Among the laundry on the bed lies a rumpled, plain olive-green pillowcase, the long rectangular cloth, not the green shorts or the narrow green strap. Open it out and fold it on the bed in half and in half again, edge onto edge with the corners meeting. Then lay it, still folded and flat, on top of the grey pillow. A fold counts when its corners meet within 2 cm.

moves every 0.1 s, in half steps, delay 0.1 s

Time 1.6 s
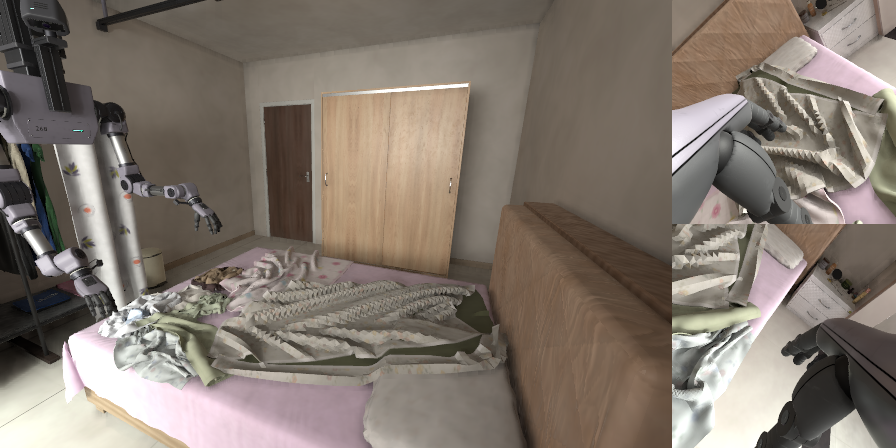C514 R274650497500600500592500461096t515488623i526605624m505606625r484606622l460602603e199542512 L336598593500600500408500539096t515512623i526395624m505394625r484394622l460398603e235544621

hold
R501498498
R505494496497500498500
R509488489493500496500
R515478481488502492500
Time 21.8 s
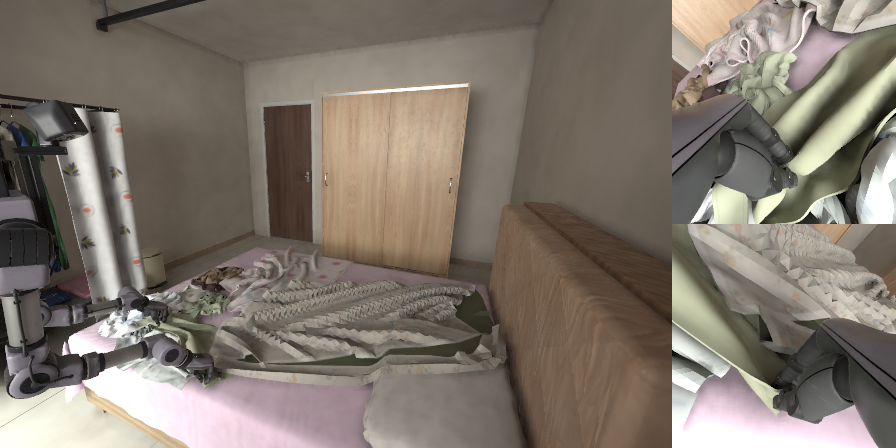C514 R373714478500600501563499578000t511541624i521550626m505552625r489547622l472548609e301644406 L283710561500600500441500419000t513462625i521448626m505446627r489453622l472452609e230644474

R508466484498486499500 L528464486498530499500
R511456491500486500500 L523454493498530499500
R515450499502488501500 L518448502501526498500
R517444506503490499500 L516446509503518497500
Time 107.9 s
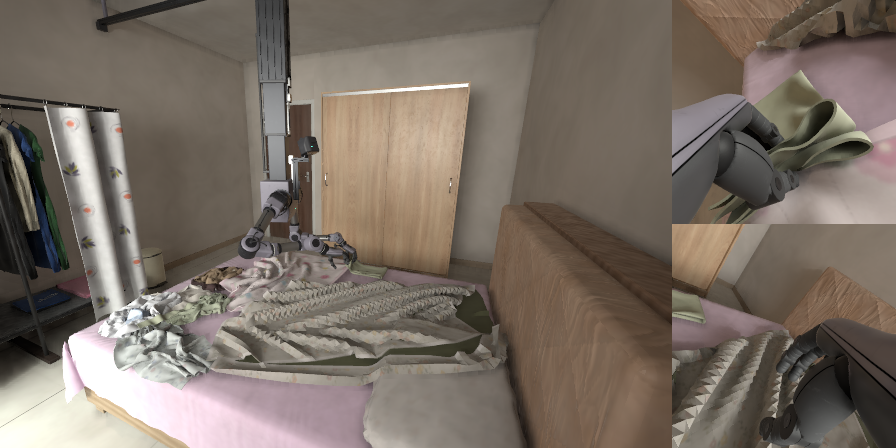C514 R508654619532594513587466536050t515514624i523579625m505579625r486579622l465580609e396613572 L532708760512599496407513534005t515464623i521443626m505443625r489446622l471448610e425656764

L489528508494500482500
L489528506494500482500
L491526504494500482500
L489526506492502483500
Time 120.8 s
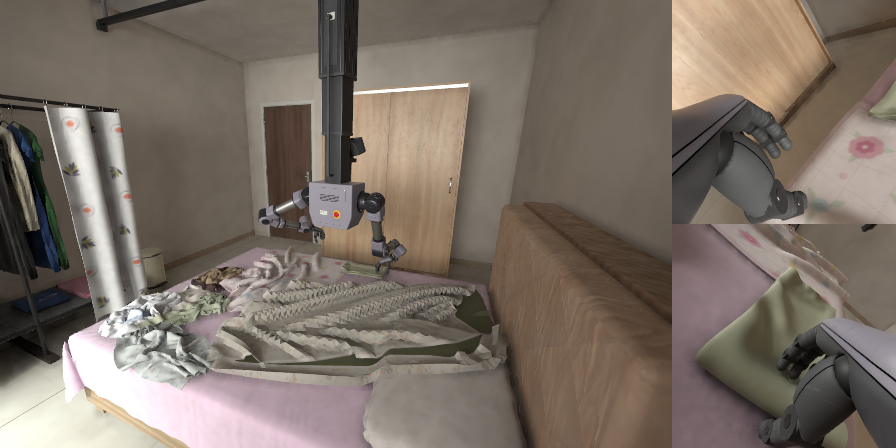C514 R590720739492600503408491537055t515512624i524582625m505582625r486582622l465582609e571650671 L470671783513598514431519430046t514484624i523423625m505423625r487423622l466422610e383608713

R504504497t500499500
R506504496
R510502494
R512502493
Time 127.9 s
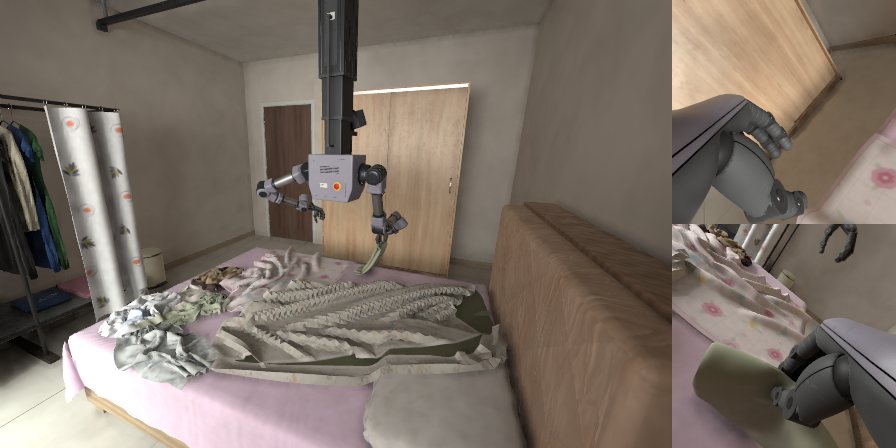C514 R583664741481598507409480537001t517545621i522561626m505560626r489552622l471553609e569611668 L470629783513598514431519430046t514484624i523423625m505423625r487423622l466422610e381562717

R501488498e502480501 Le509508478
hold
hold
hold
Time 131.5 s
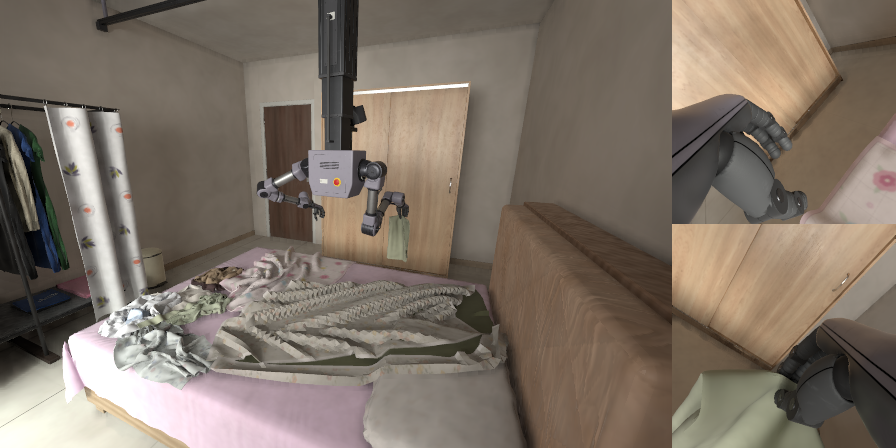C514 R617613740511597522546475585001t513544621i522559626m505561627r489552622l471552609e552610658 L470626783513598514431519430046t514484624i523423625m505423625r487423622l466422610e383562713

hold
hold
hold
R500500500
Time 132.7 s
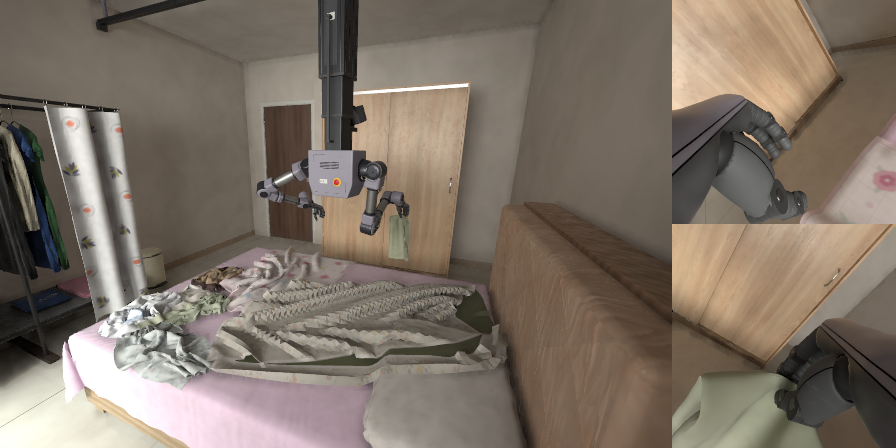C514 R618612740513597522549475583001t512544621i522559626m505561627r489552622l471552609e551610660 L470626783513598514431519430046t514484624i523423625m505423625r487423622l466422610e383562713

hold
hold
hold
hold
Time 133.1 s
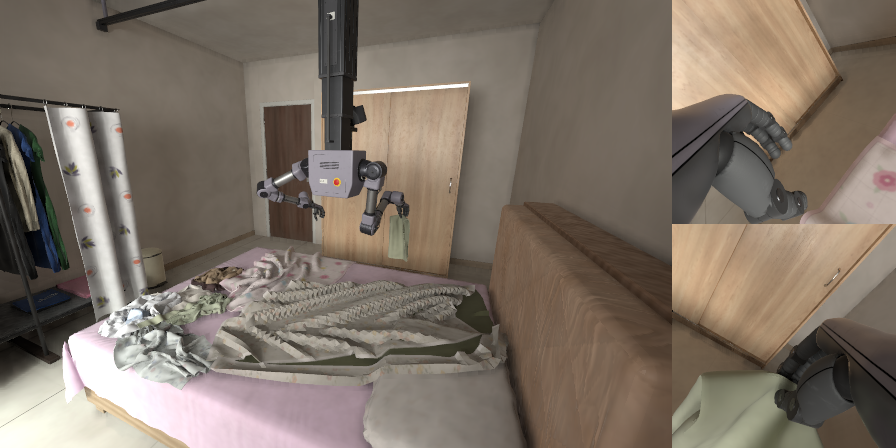C514 R618612740513597522549475583001t512544621i522559626m505561627r489552622l471552609e551610659 L470626783513598514431519430046t514484624i523423625m505423625r487423622l466422610e383562713

hold
L517506502502506496500
L538514503503514495500
L561520499504520491500
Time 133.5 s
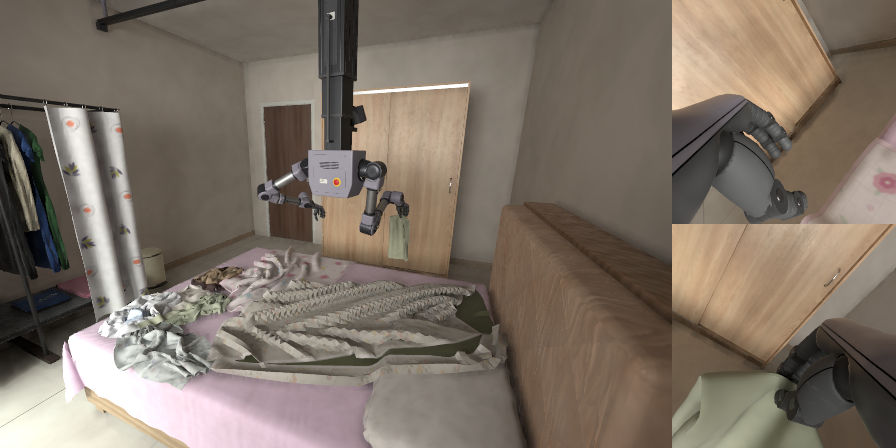C514 R617613741513597522549475583001t512544621i522559626m505561627r489552622l471552609e551610659 L472627783515598514429521432046t514484624i523423625m505423625r487423622l466422610e384567710

L573522500505526489500
L577522502505528489500
L581522504506530487500
L583524503506530487500
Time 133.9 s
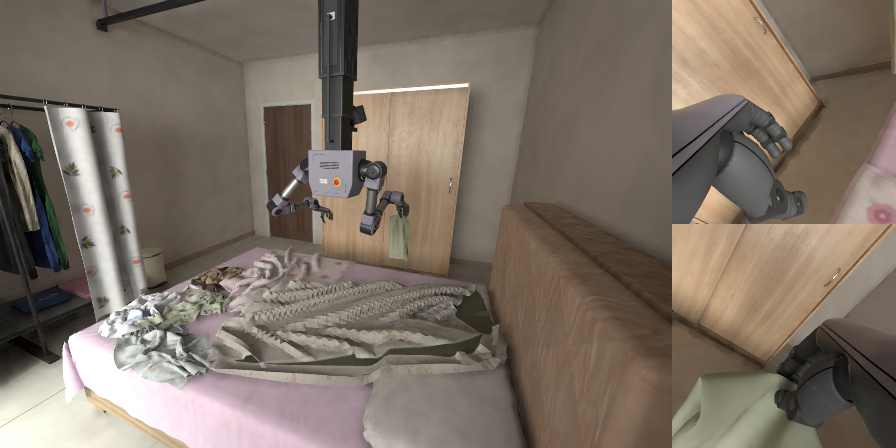C514 R618612740513597522549475583001t512544621i522559626m505561627r489552622l471552609e550610660 L488632783525596514420529448046t514484624i523423625m505423625r487423622l466422610e402590702

L583526503506528487500
L581528502506528487500
L575528501506528487500
L574528503506528487500
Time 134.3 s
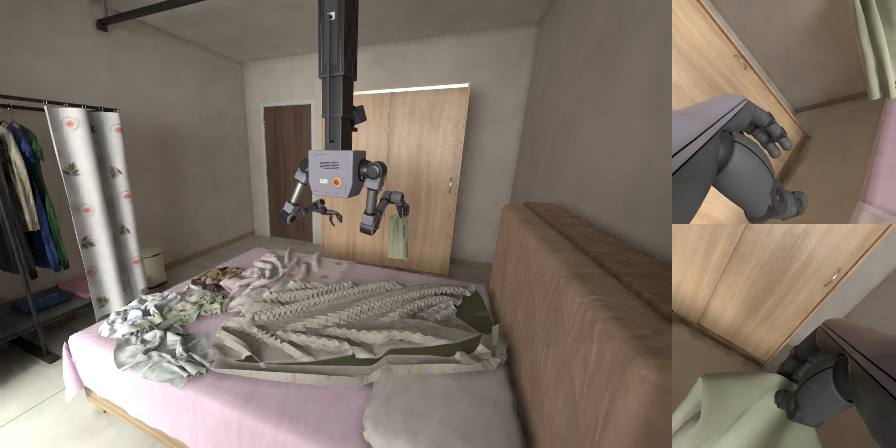C514 R618612740513597522549475583001t512544621i522559626m505561627r489552622l471552609e550610660 L507637784537592512414539467046t514484624i523423625m505423625r487423622l466422610e423604702

L573528505505528489500
L565524503504524491500
L552520503504518493500
L529510501502510496500
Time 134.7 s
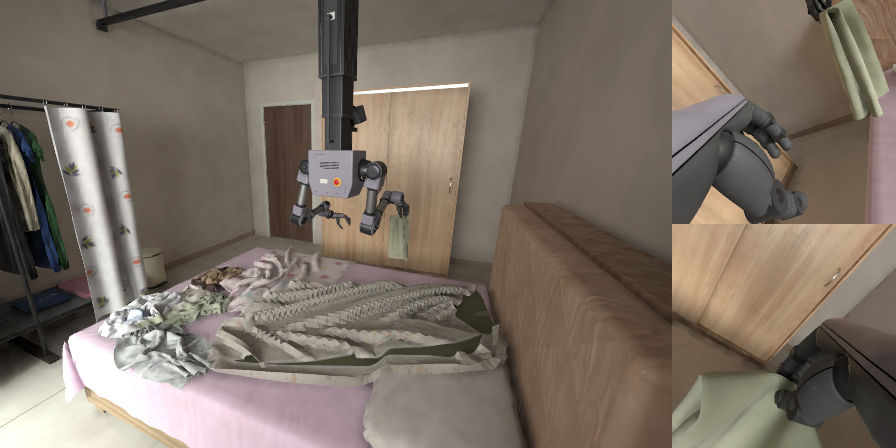C514 R618612740513597522549475583001t512544621i522559626m505561627r489552622l471552609e550610660 L522643784546588507413547486046t514484624i523423625m505423625r487423622l466422610e439609708

hold
hold
hold
hold
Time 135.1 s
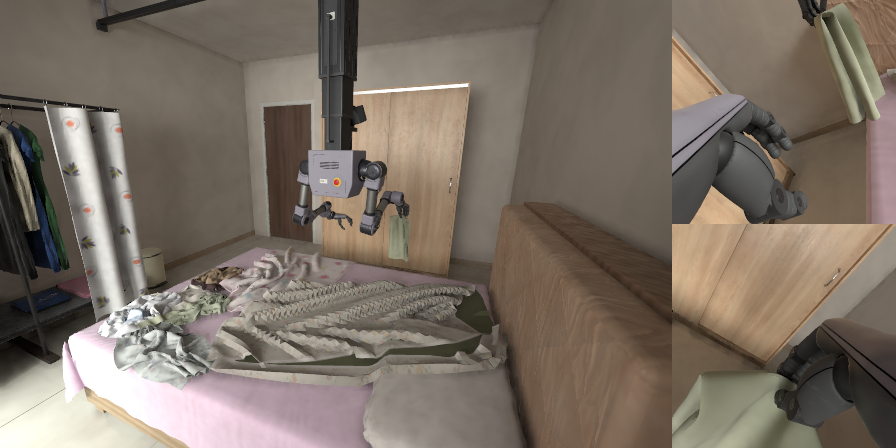C514 R618613740513597522549475583001t512544621i522559626m505561627r489552622l471552609e551610660 L524643784547588506413548488046t514484624i523423625m505423625r487423622l466422610e443610709

hold
hold
hold
hold
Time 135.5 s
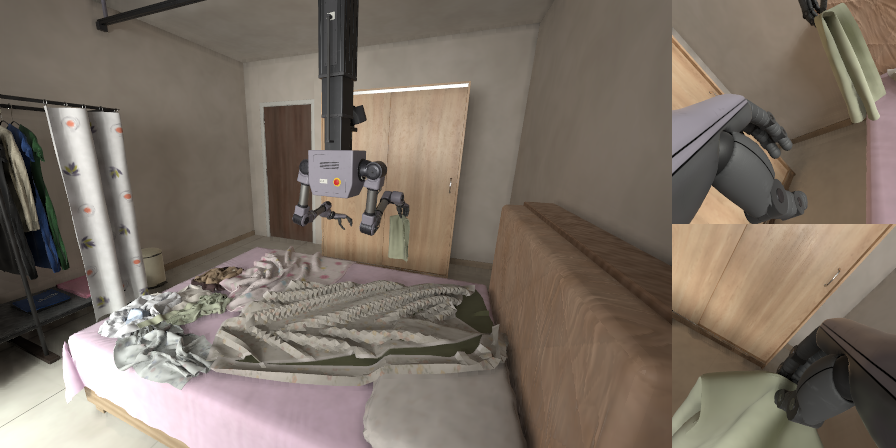C514 R618612740513597522549475583001t512544621i522559626m505561627r489552622l471552609e551610659 L524643784547588506413548488046t514484624i523423625m505423625r487423622l466422610e443610709

hold
B500500499
B499498495
B497494489
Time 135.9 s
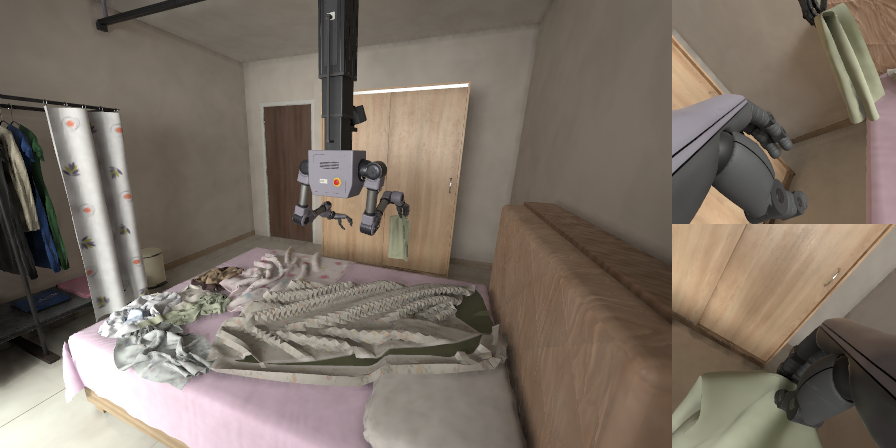C514 R618612740513597522549475583001t512544621i522559626m505561627r489552622l471552609e551610659 L525643784547588506413547489046t514484624i523423625m505423625r487423622l466422610e443610709

B494489481
B492485474
B491481466
B489477459
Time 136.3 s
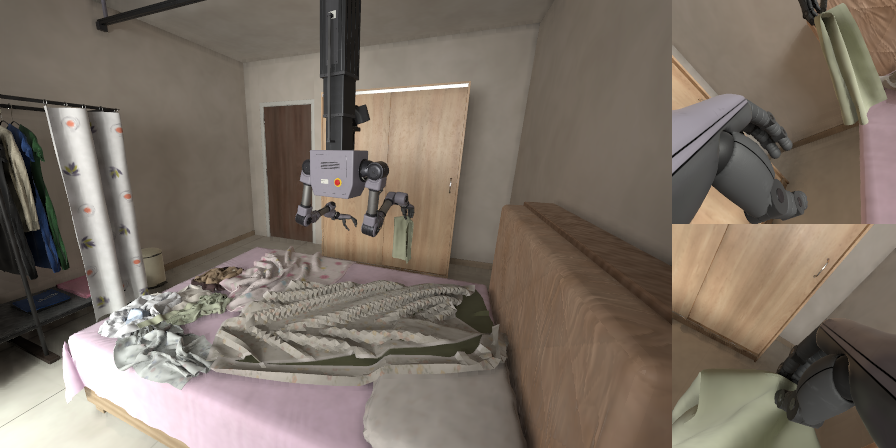C514 R627613725514597521555475579001t512544621i521559626m505561627r489552622l471552609e554610650 L537643776547588503412547495046t514484624i523423625m505423625r487423622l466422610e451610708

B487474454
B485472449
L499502497 B483469442
B481465437
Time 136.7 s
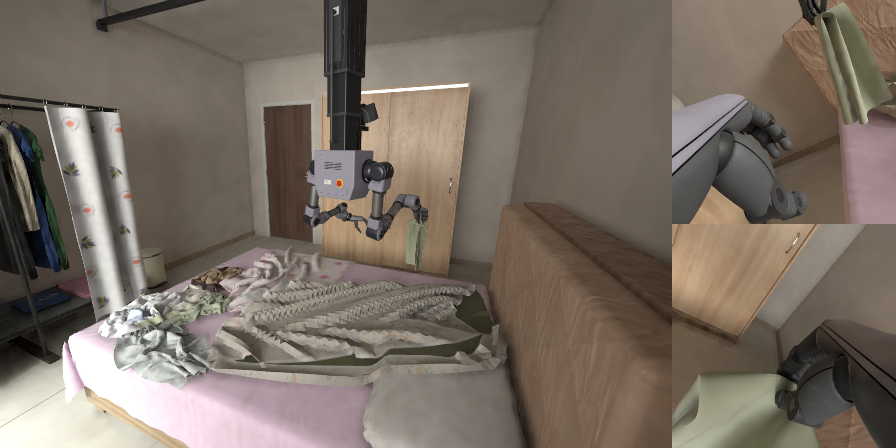C514 R641612698517597519565475571001t512544621i521559626m505561627r489552622l471552609e558610636 L558643760547588497412547507046t514484624i523423625m505423625r487423622l466422610e461610705

B479462431
B478461428
Rt507525487 B478460425
B476457421
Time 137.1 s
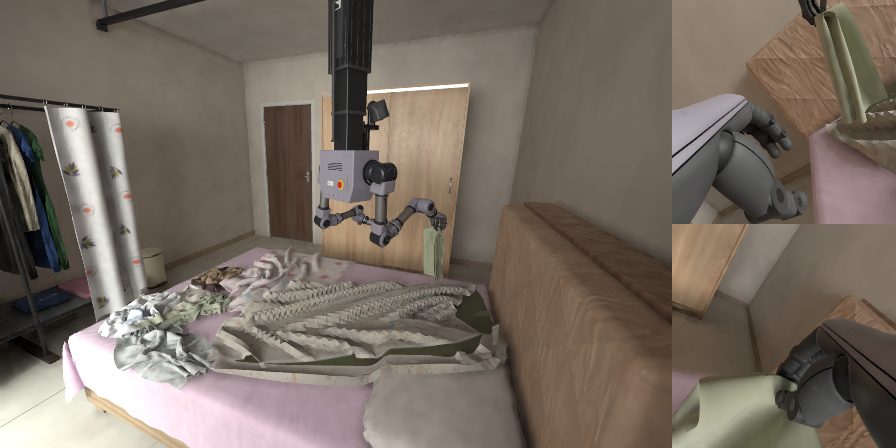C514 R655612646521597515580475554001t511544621i521559626m505561627r489552622l471552609e560610602 L590644726545588486416547527046t514484624i523423625m505423625r487423622l466422610e484610693

B475455418
B474454416
B475455416
Rm500486493 B474455416
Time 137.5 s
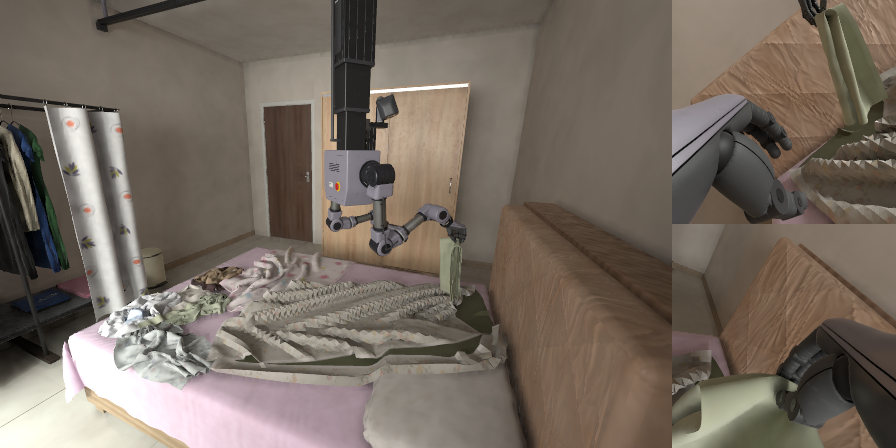C514 R658612595524597510590475536000t511544621i521558626m505561627r489552622l471552609e556610577 L611644687541588476424547545046t514484624i523423625m505423625r487423622l466422610e499610681

B474454414
B474455416
B475455418
B476457421
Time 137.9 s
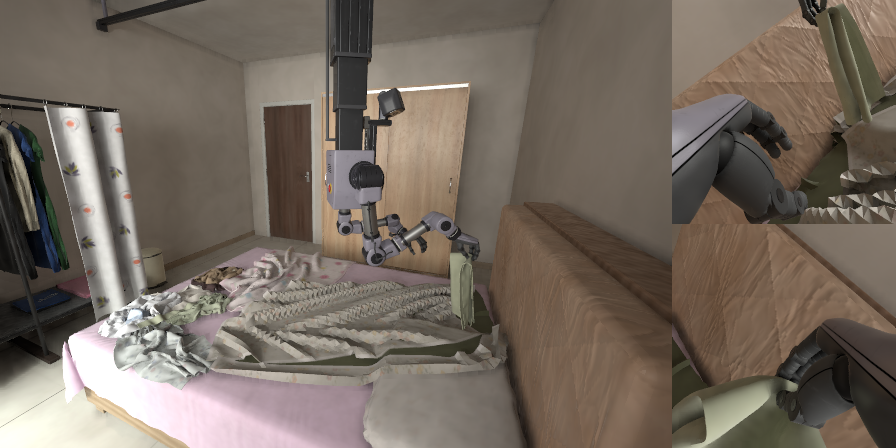C514 R647612538525597503596475511000t510544621i521558626m505561627r489553622l471552609e543610546 L625644639533588466438547562046t514484624i523423625m505423625r487423622l466422610e515610661

B477458423
B478460426
B479461429
B480464434
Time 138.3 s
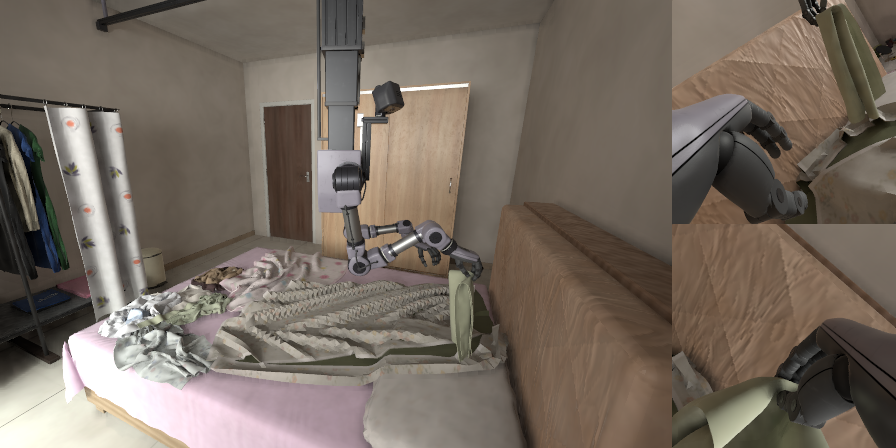C514 R624612491525597498596475489000t510544621i521557626m505561627r489553622l471552609e525610521 L626644594525588460454547575046t514484624i523423625m505423625r487423622l466422610e524610640

B482466438
Rr500497499 B484469443
B486473450
B487476456
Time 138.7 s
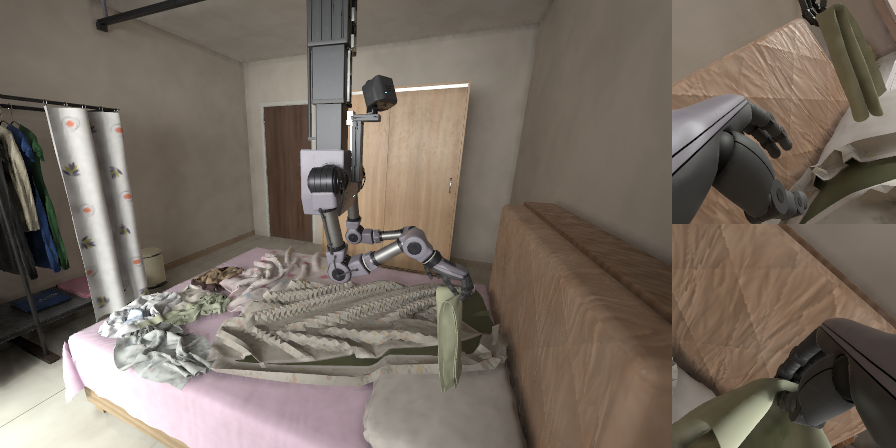C514 R600612457524597493593475472000t510544621i521557625m505561627r489554623l471552609e507610505 L620644558517588456468547582046t514484624i523423625m505423625r487423622l466422610e528610622

B489479462
B491483470
B494487477
Rm500485493 B496491484
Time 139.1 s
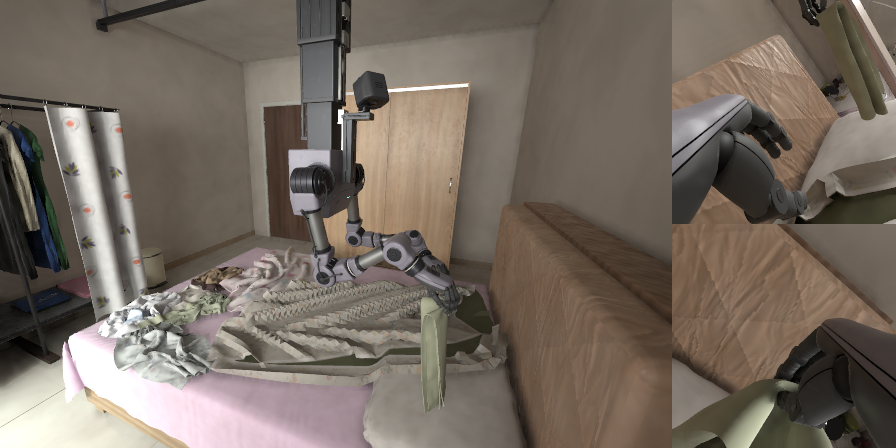C514 R582612440524597490589475462000t509544621i521557625m505561627r489554623l471552609e494610497 L613644538512588454477547585046t514484624i523423625m505423625r487423622l466422610e528610610

B498495490
hold
hold
hold
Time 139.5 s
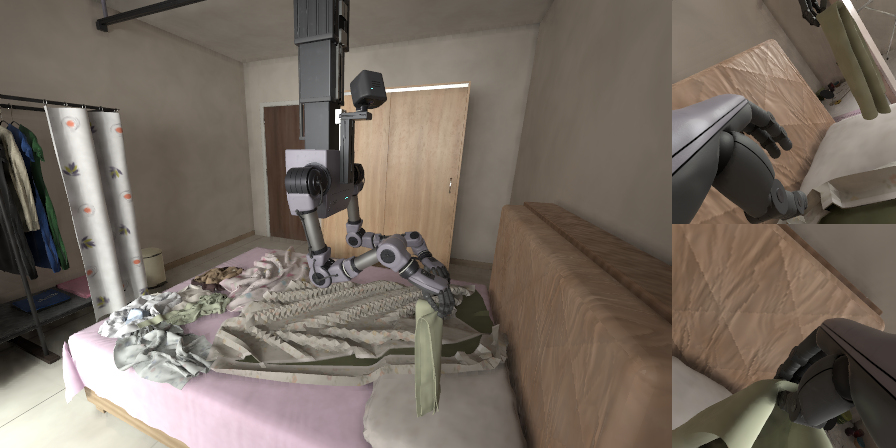C514 R578612437523597490588475460000t509544621i521556625m505561627r489554623l471552609e491610495 L612644534511588454479547585046t514484624i523423625m505423625r487423622l466422610e528610607

hold
hold
hold
hold
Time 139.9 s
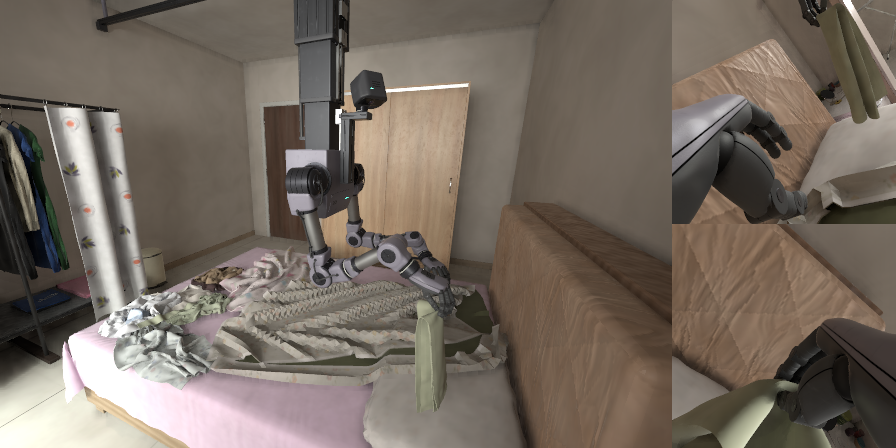C514 R578612437523597490588475460000t509544621i521556625m505561627r489554623l471552609e491610495 L612644534511588454479548585046t514484624i523423625m505423625r487423622l466422610e529610607

hold
hold
hold
hold
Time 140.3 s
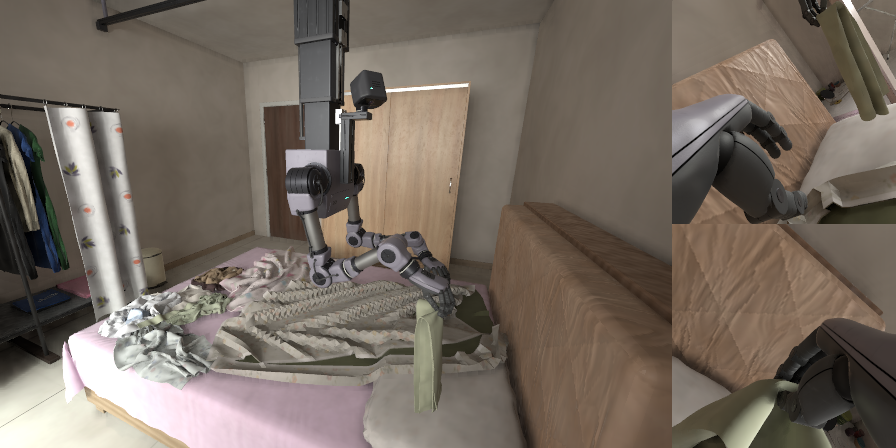C514 R578612437523597490588475460000t509544621i521556625m505561627r489554623l471552609e491610495 L612644534511588454479547585046t514484624i523423625m505423625r487423622l466422610e529610607

hold
hold
hold
hold
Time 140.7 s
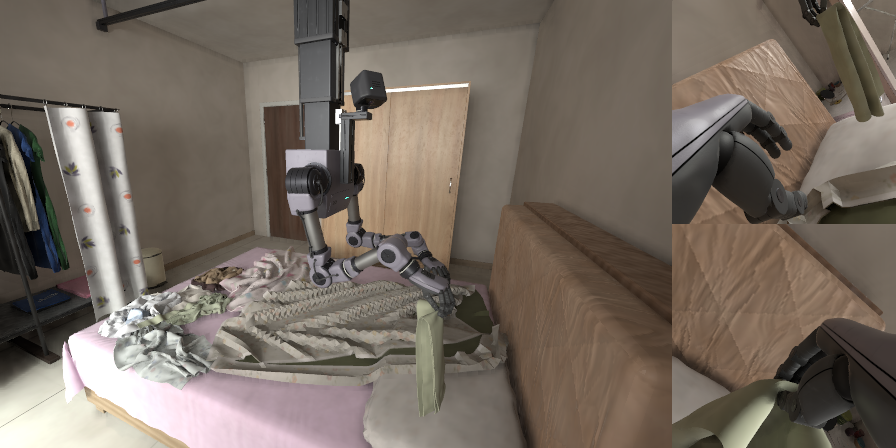C514 R578612437523597490588475460000t509544621i521556625m505561627r489554623l471552609e491610495 L612644534511588454479547585046t514484624i523423625m505423625r487423622l466422610e529610607

hold
hold
hold
hold
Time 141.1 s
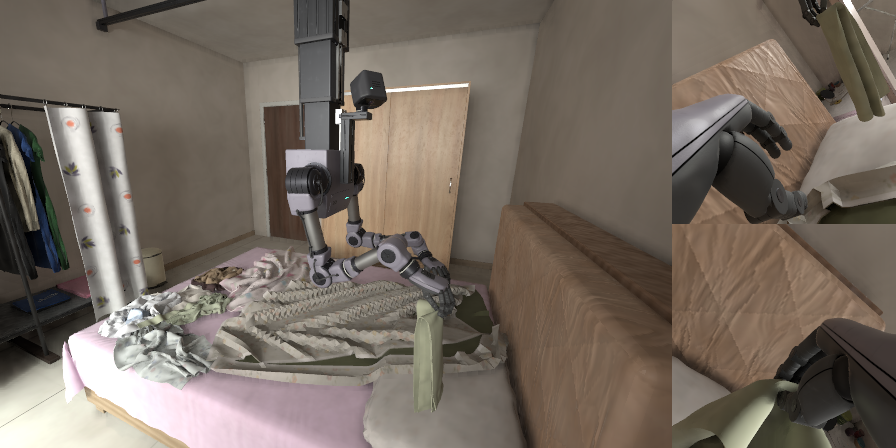C514 R578612437523597490588475460000t509544621i521556625m505561627r489554623l471552609e491610495 L612644534511588454479547585046t514484624i523423625m505423625r487423622l466422610e529610607

hold
hold
hold
hold
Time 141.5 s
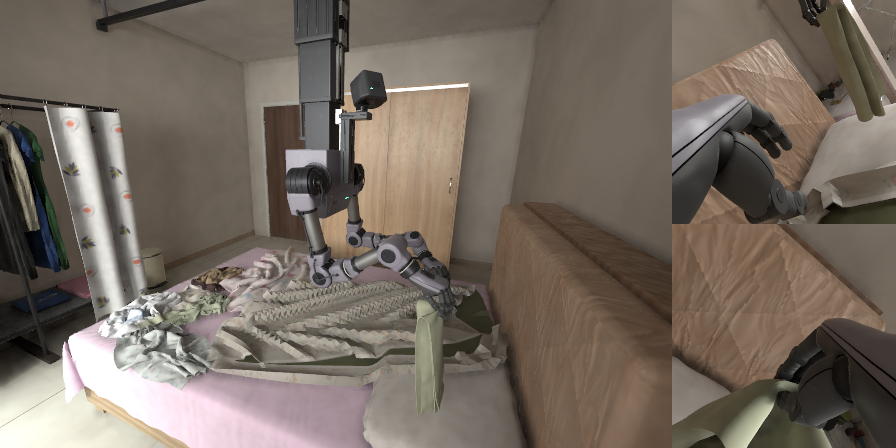C514 R578612437523597490588475460000t509544621i521556625m505561627r489554623l471552609e491610495 L612644534511588454479547585046t514484624i523423625m505423625r487423622l466422610e529610607

hold
hold
hold
hold
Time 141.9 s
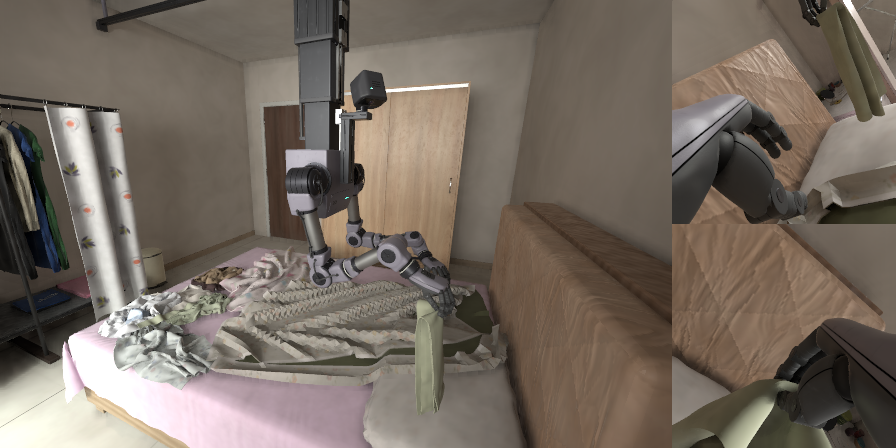C514 R578612437523597490588475460000t509544621i521556625m505561627r489554623l471552609e491610495 L612644534511588454479547585046t514484624i523423625m505423625r487423622l466422610e529610607

hold
hold
hold
hold
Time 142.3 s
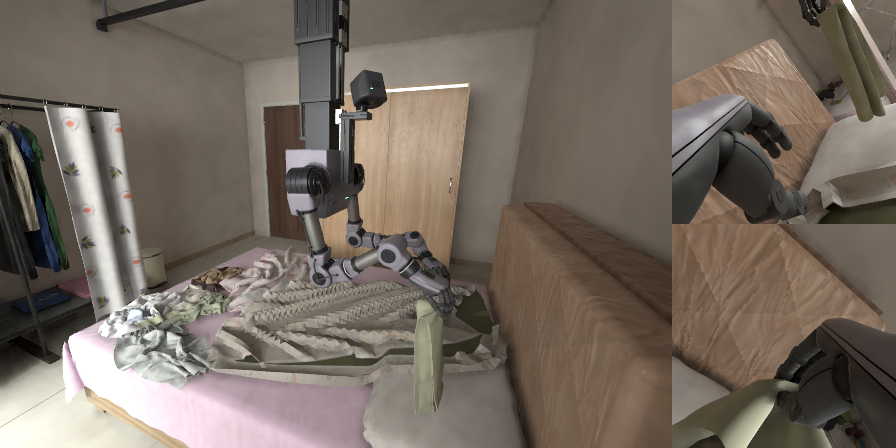C514 R578612437523597490588475460000t509544621i521556625m505561627r489554623l471552609e491610495 L612644534511588454479547585046t514484624i523423625m505423625r487423622l466422610e529610607

hold
hold
hold
hold
R522502495
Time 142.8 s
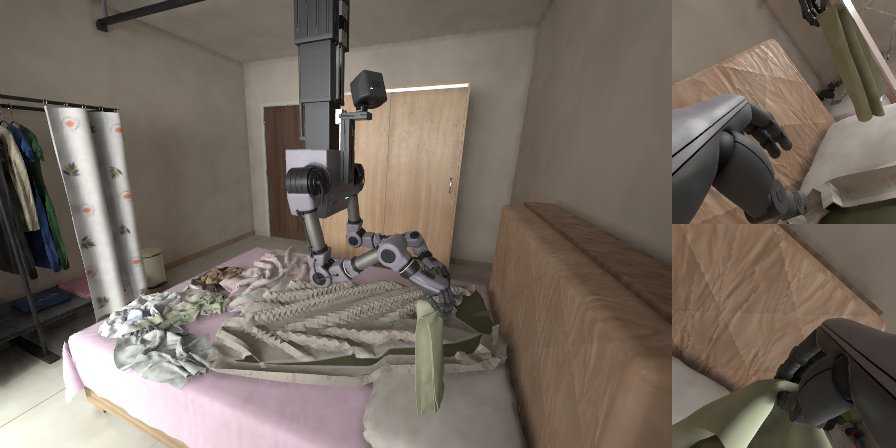C514 R578612437523597490588475460000t509544621i521556625m505561627r489554623l471552609e491610495 L612644534511588454479547585046t514484624i523423625m505423625r487423622l466422610e529610607

R547506489500498500500
R567508483499496497500
R576510481
R581514480499496497500
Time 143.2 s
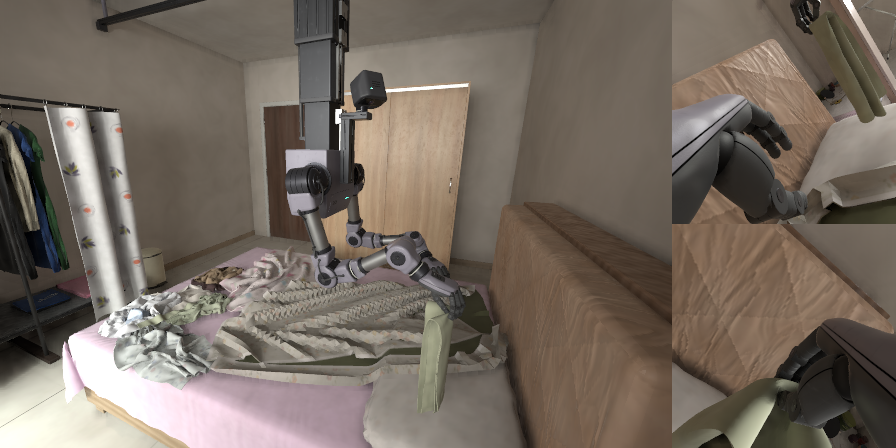C514 R587614435524597490589474462000t509544621i521556625m505561627r489554623l471552609e497609492 L612644534512588454479547585046t514484624i523423625m505423625r487423622l466422610e528610607

R584514479
R582512478498496496500
R583510481
R579512484498498496500
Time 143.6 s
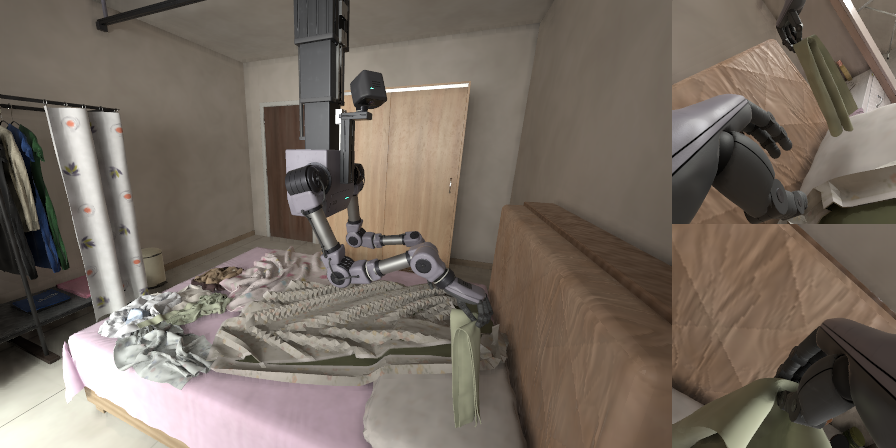C514 R605617430525596490589473464000t509544621i521556625m505561627r489554623l471552609e508604485 L612644534512588454479547585046t514484624i523423625m505423625r487423622l466422610e528610607

R574512483498496496500
R567522483
R559534485498496499500
R533546492
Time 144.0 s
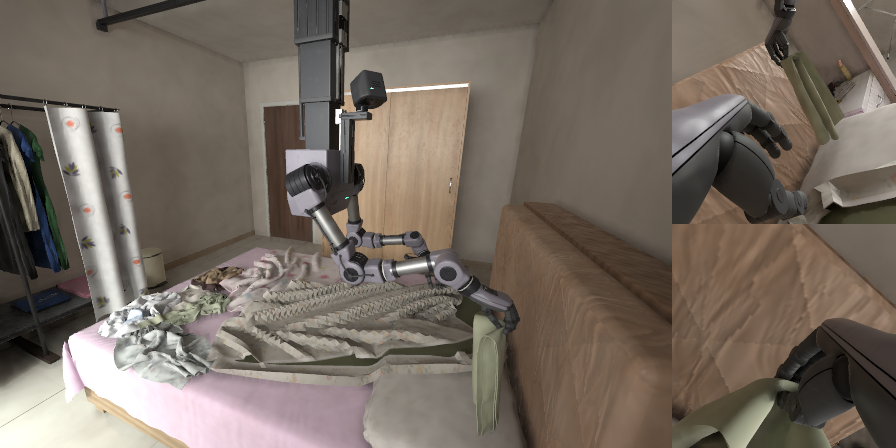C514 R621620427527596490590471467000t509544621i521556625m505561627r489554623l471552609e519598480 L612644534512588454479547585046t514484624i523423625m505423625r487423622l466422610e528610607

R502554501499498497500
R476560508499498497500
R462556512
R453552515499500497500
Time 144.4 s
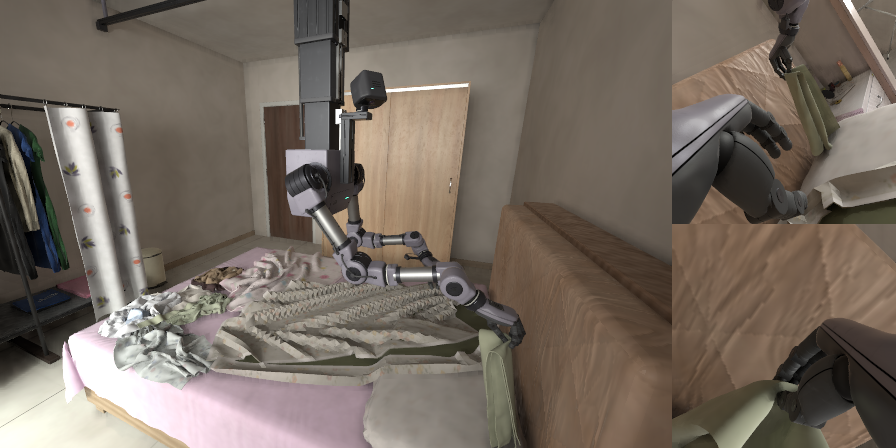C514 R623631427528596490590470469000t509544621i521557625m505561627r489554623l471552609e519598479 L612644534511588454479547585046t514484624i523423625m505423625r487423622l466422610e529610607

R446548518499500497500
R440548521499500497500
R437548522499500497500
R437550522499500497500
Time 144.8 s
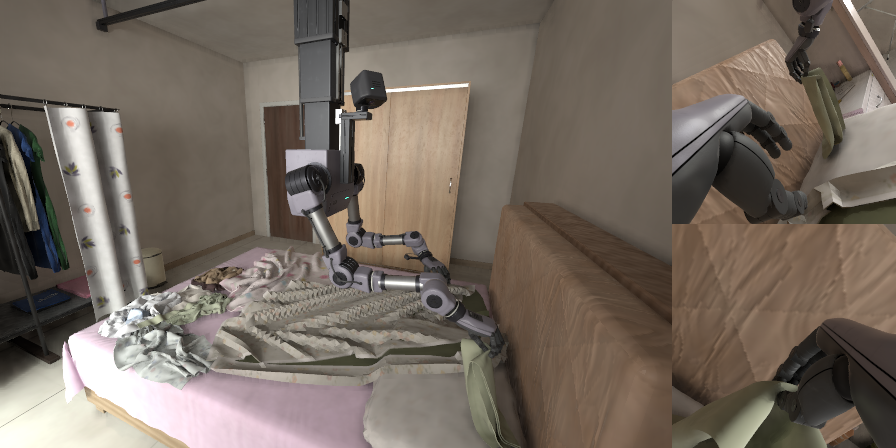C514 R612642430530595490590469469000t509544621i521557625m505562627r489554623l471552609e507605484 L612643534511588454479548585046t514484624i523423625m505423625r487423622l466422610e529610607

R436552523499500497500
R436552523499500497500
R437554522499500494500
R440556521499500494500
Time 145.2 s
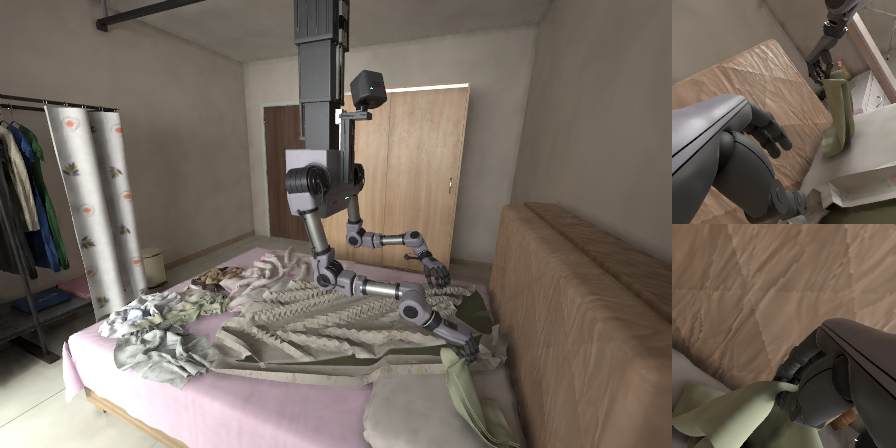C514 R598653435532594489589466469000t509544621i521557625m505562627r489554623l471552609e493610490 L612644534511588454479547585046t514484624i523423625m505423625r487423622l466422610e529610607

R442556520497500493500
R443556519497500493500
R443556516498500492500
R442560518498500492500
